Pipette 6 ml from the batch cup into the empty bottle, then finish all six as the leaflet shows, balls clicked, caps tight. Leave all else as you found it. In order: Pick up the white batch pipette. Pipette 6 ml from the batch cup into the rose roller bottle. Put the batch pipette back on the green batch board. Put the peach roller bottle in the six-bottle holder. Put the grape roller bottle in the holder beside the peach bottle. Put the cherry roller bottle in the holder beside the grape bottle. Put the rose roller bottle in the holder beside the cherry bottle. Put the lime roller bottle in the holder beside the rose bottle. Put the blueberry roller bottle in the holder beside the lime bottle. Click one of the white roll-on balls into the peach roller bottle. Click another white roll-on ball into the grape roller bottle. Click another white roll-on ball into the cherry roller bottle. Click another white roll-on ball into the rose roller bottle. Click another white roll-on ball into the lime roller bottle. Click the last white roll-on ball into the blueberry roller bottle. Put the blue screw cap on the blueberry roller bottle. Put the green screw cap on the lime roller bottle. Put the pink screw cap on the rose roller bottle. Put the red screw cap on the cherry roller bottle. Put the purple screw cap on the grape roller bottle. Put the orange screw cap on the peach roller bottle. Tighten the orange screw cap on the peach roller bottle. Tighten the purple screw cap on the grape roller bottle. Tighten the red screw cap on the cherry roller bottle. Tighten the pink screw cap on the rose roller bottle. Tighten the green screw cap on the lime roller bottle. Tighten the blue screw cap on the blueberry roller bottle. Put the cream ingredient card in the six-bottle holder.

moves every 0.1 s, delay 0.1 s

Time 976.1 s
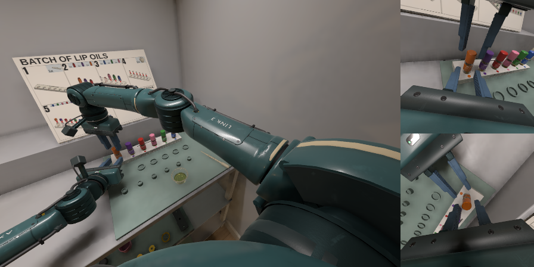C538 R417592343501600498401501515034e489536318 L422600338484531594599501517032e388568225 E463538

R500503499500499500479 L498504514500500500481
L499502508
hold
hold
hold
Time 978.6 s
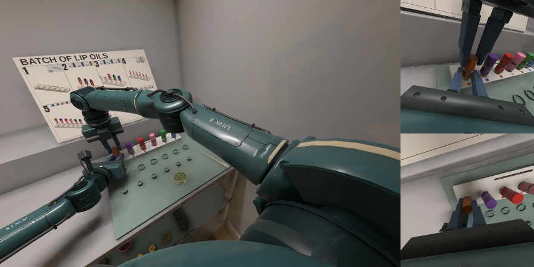C538 R418594344498600501588501548022e489536318 L421601344485531594599501516021e390568229 E463538

R501501501500531500500
R500501501500513500500
hold
hold
R500500500500500500515 L499500500500499500515
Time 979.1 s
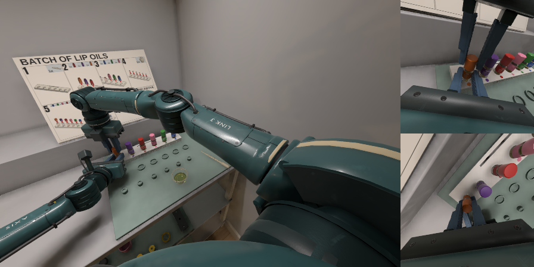C538 R418594344499600501600501503021e489536319 L421601344485531594599501516021e390568229 E463538

R501500500500500500513 L499500500500499500511
R500500500
hold
R500499500500498500500 L501499498
R500495500500486500500 L503496487
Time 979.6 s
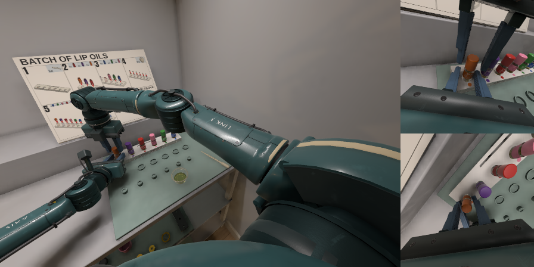C538 R418594344499600501600501503034e489536319 L420601344484531594599501517032e390568229 E463538

R500489500500471500500e499493499 L506493475
R500487499500457500500e499492499 L513492474
R502488500500448500500e501491501 L519493483
R505493504500444500500 L525497503
R509496508500442500500 L527501521
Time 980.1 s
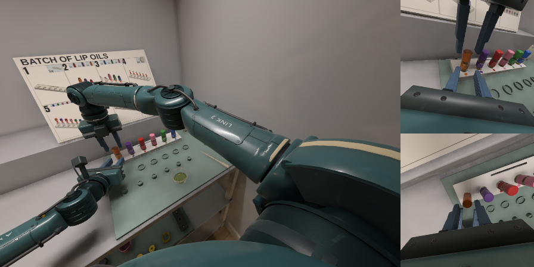C538 R418589344498600500582501557034e489533319 L425598335484531594599501517032e388568224 E463538

R511499508500442500500 L516505532
R511500508500443500500 L502507534
R510500507500443500500e510498509 L495506529
R511501507500443499500e510498508 L496504522
R511500508500443500500e511500509 L498502512
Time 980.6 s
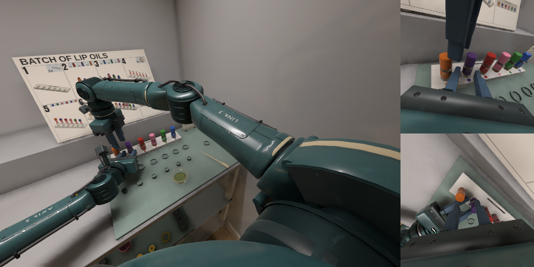C538 R423588347498600498493501600034e495532324 L431600349484531594599501517032e396570237 E463538

R511501508500443500500e511501509 L499501504
R508505506500443500500e508501506
R505508503500444500500
R503511501500451500500
R502512500500462500479 L500500500500500500481
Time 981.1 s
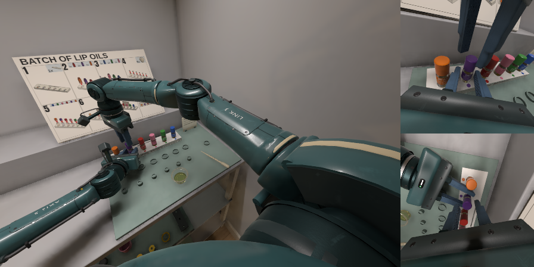C538 R427590350500600498411501545034e500533328 L431601352484531594599501517032e397570239 E463538

R500508500500478500500
R500503500500492500500
hold
hold
hold
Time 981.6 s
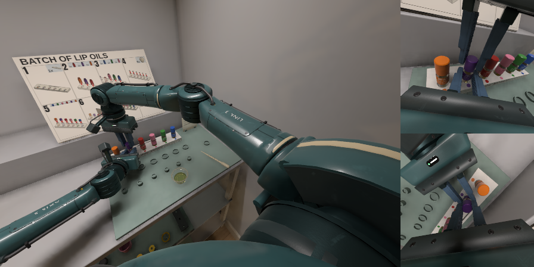C538 R428593350501600498401501511022e500535329 L431601352484531594599501517021e397570239 E463538

R500500500500504500500
R500500500500521500500
R500500500500539500500
R500501500500549500500e499498500
R500501500500551500500
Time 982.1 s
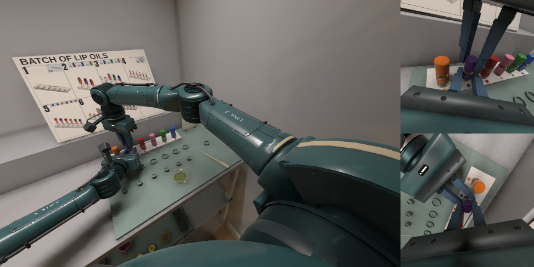C538 R428593350500600498408501538022e500536329 L431601352484531594599501516021e397570239 E463538

R500501501500551500500
R500501501500551500500e498497499
R500501501500551499500
R500501501500551499500
R500501501500552500500
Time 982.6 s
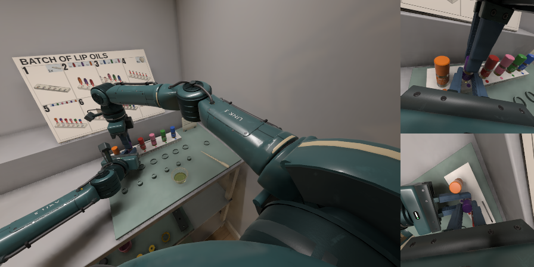C538 R428593351499600498475501597022e500534328 L431600352484531594599500517021e397570239 E463538

R500501501501551500500
R500501501501551500500e499497500
R500501500500552500500
R500501500500552500500
R500502500500551499500
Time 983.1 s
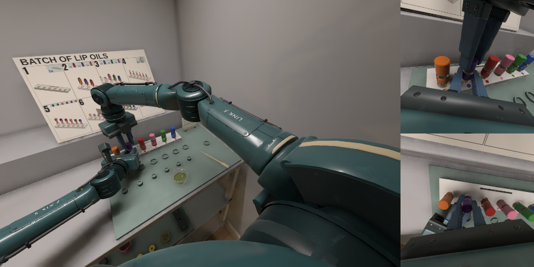C538 R428594351498600500563501578022e500534328 L431601352484531594599500516021e397570239 E463538

R500501499500551499500e498497498
R500501499500548500500
R499501499500531500500
R499501500500513500500
hold
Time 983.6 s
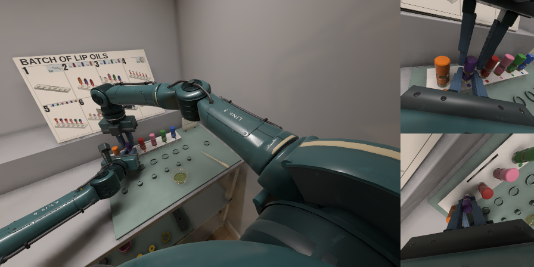C538 R429594351499600501600501509022e499534328 L431601352485531594599500516021e397570238 E463538

hold
R500501500500500501514 L500500500500500500514
R500501500500500501512 L500500500500500500511
R500500500
hold
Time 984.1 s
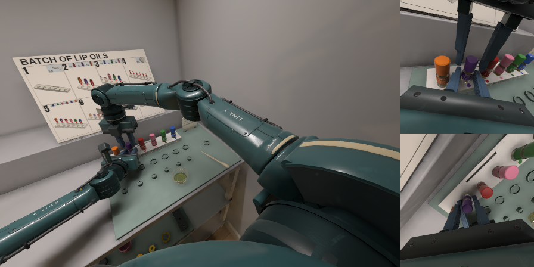C538 R429594351499600502600501507034e500534328 L431601352485531594599500516034e397570238 E463538

R499498500500498500500 L500499498
R500494500500486500500 L502497488
R500489499500472500500 L504494477
R501487500500458500500e500493500 L512493475
R502488502500449499500e501494499 L519493483
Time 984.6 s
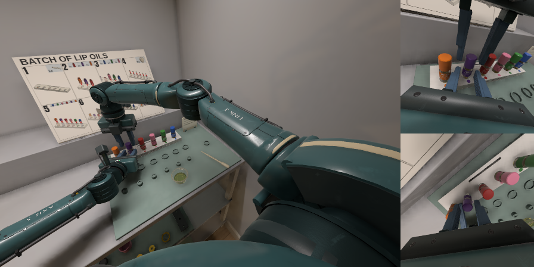C538 R428592351498600501597501526033e500533328 L432600347485531594599500516032e395570235 E463538

R506492505500444499500e505497502 L526497502
R509497506500444500500e509498506 L526502520
R512500508500444500500 L515507531
R512500508500444500500 L502508532
R510501507500443500500 L496506527
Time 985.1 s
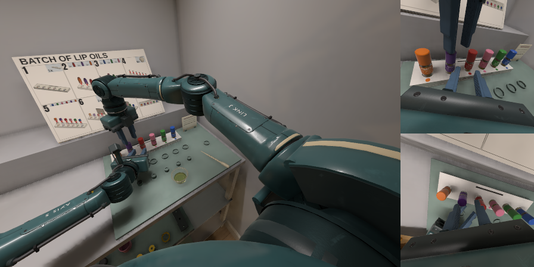C538 R431588353498600500533501594033e503531330 L442599350485532594599500516032e400571242 E463538

R510501508500443500500e508500506 L497505519
R511500509500444499500 L498502510
R510501508500444500500
R508506505500444500500
R505510503500445500500e505504503
